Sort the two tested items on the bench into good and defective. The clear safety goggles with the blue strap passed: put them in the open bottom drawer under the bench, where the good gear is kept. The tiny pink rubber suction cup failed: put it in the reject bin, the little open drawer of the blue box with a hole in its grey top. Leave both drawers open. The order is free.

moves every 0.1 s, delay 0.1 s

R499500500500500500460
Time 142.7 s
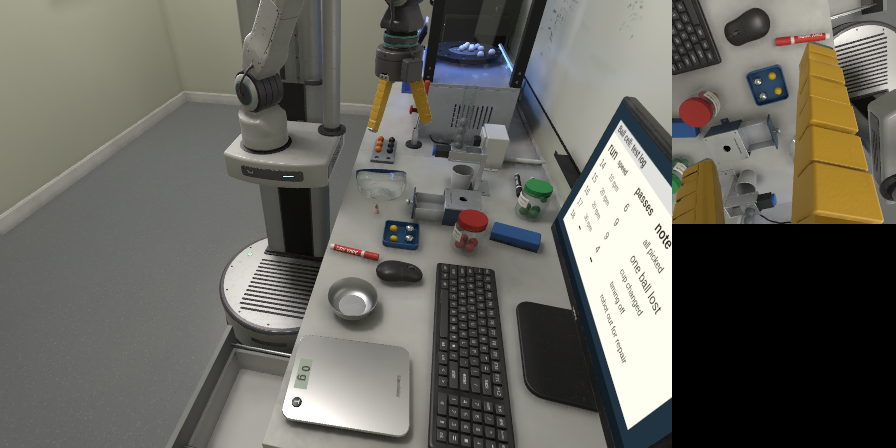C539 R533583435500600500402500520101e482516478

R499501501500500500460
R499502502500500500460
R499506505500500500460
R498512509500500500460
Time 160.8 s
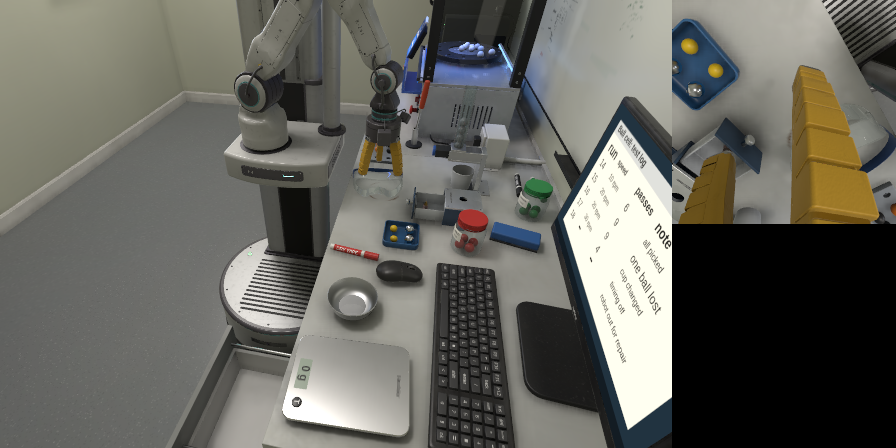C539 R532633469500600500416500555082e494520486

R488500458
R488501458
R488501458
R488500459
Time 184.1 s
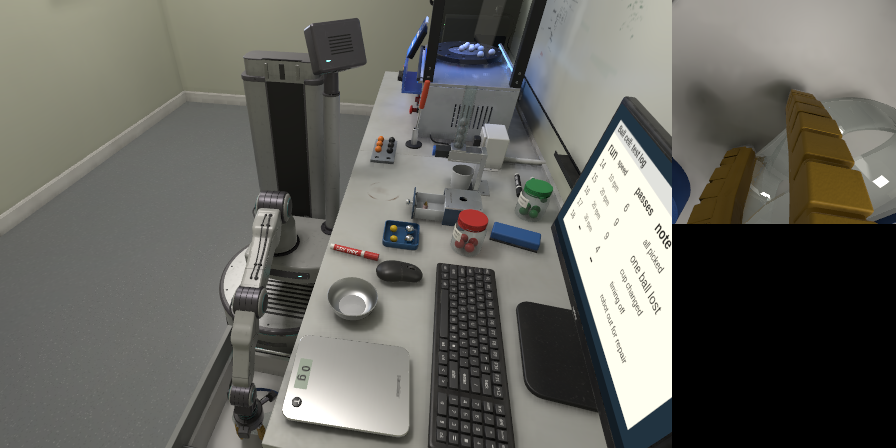C539 R435828383500600500418500557050e440716426

R500501500
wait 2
R500501500500500500540
R500501500500500500540
R500501501500500500540
R500501501500500500540
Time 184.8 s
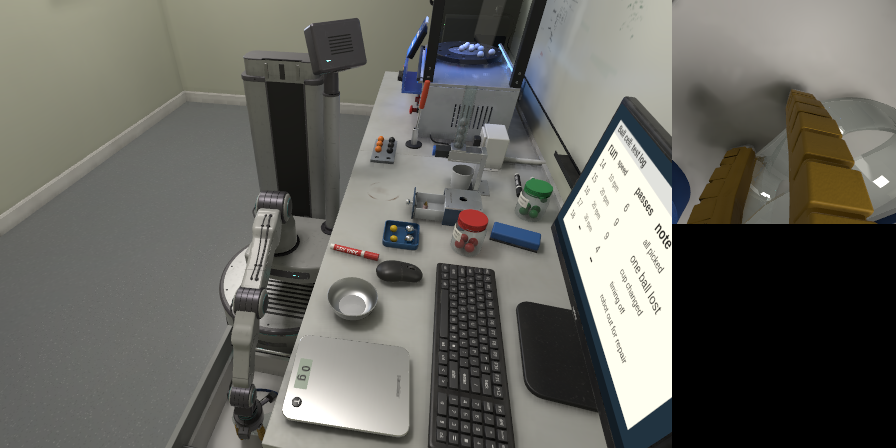C539 R435828383500600500418500557050e440717426

R500501501500500500540
R500500500500500500540
R500500500500500500534
hold
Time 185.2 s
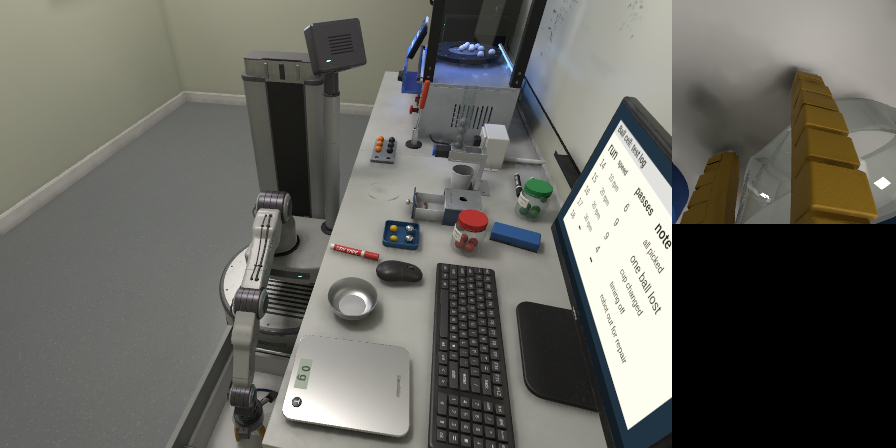C539 R435829383500600500418500557079e440718427

hold
hold
hold
hold
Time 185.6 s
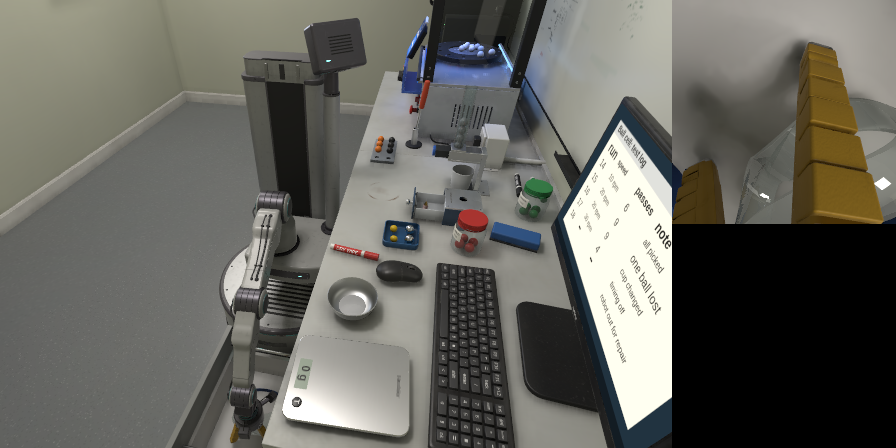C539 R435829383500600500418500557101e440718427

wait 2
R500497500
R500495500
R500490500
R500485500
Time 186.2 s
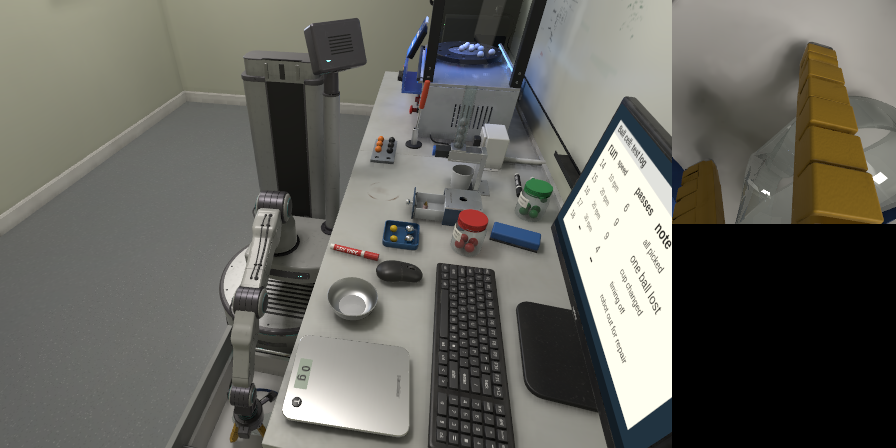C539 R435827383500600500418500557101e440716426

R500478499
R500474500
R500469500
R500466500
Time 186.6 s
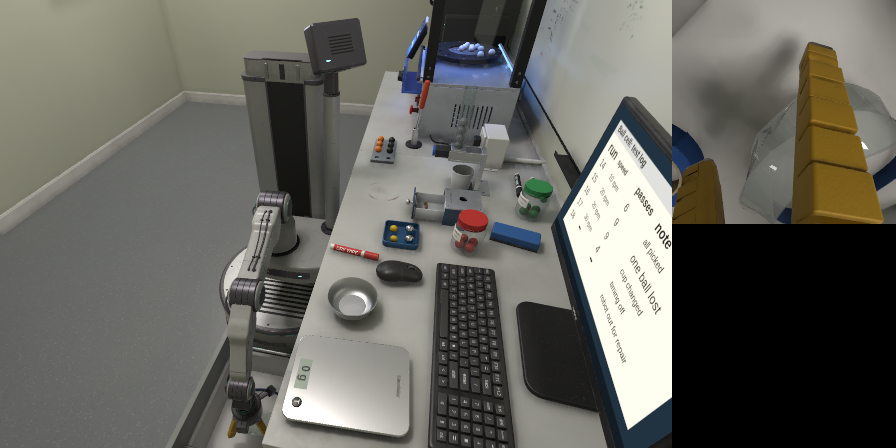C539 R435817383500600500418500557101e440705423

R500465499
R500465500
R500465500
R500464500
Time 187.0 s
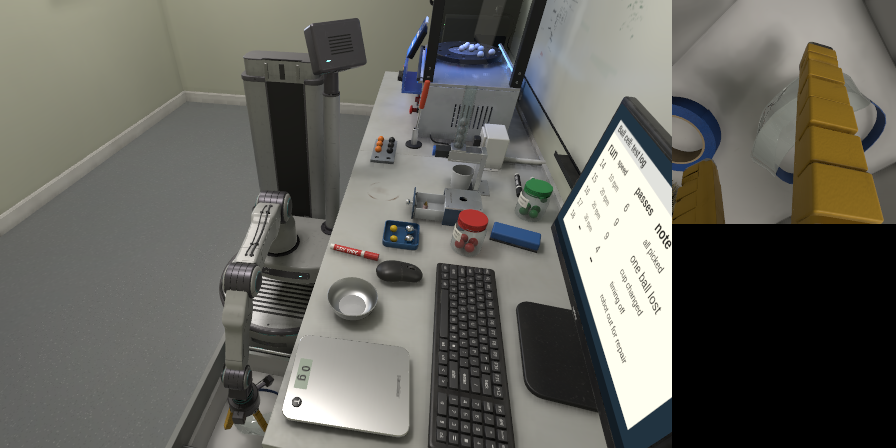C539 R435802383500600500418500557101e440689422

R500465500
R500465500
R500465500
R499464500
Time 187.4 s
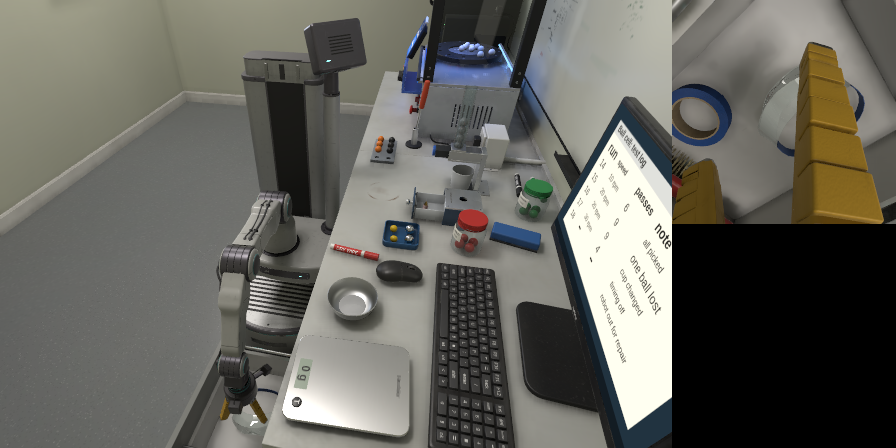C539 R435786383500600500418500557101e440674423

R499464500
R499464499
R500464499
R501465500
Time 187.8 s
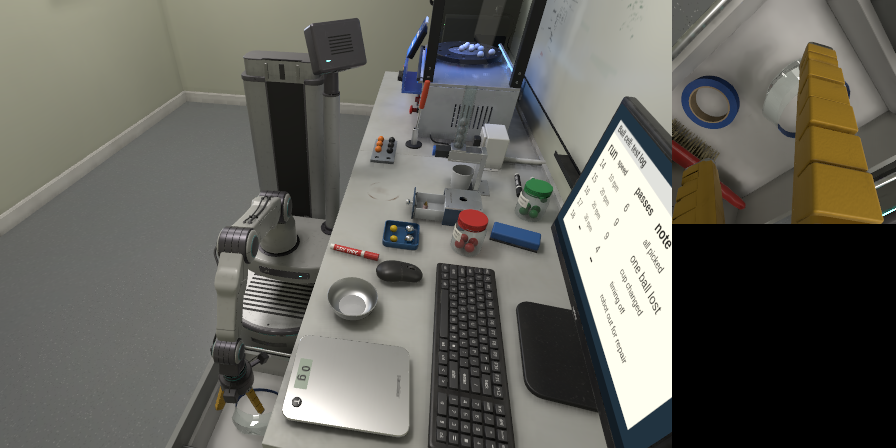C539 R435770382500600500418500557101e440661426

R500468500
R500472500
R500477500
R500483500
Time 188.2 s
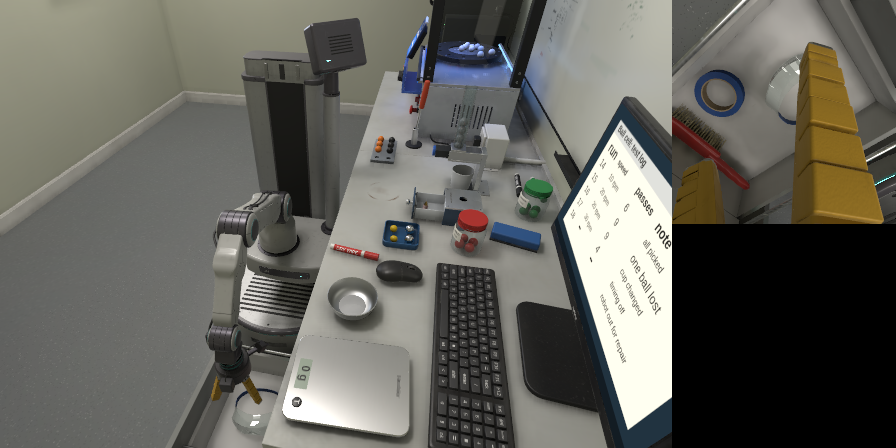C539 R435756382500600500418500557101e441651431

R499489500
R499494501
hold
hold
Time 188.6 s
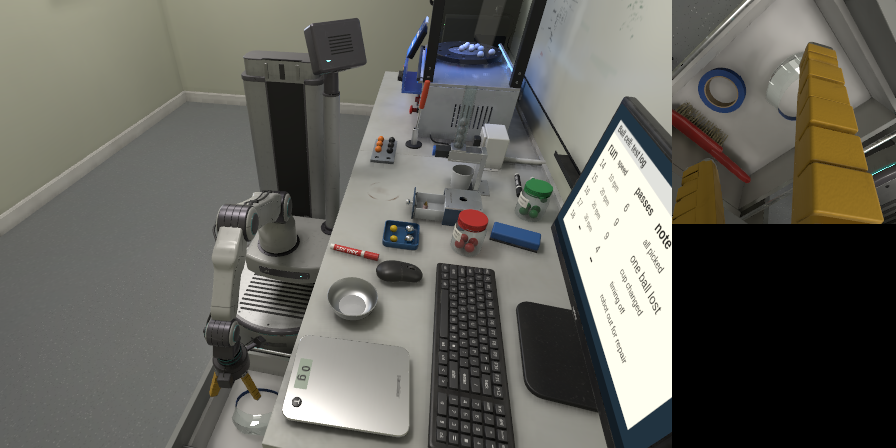C539 R435752382500600500418500557101e441648432

hold
R500499500
hold
hold
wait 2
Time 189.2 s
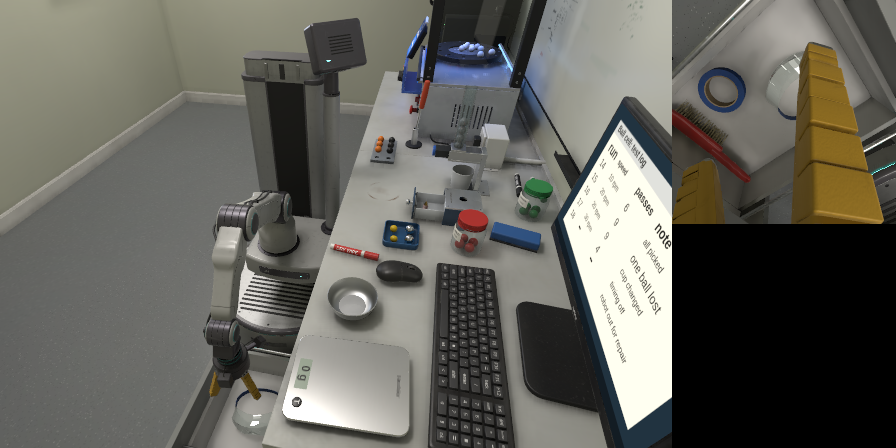C539 R435752382500600500418500557101e441648432

hold
hold
hold
hold
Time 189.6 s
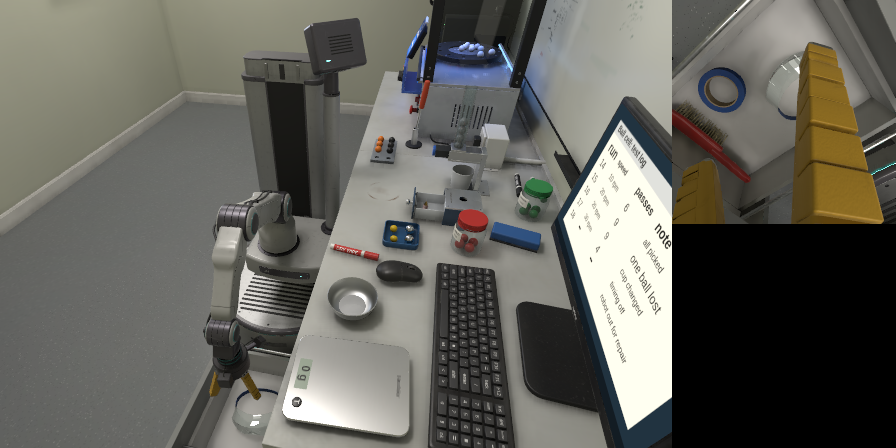C539 R435752382500600500418500557101e441648432

hold
hold
hold
hold
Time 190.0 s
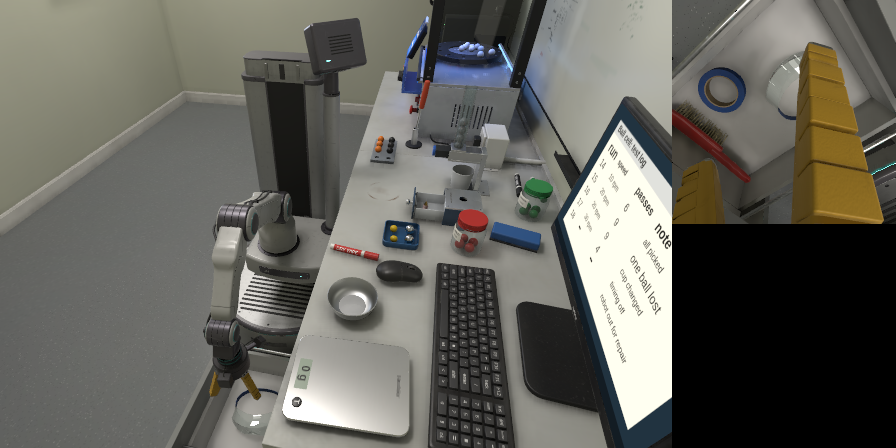C539 R435752382500600500418500557101e441648432

done
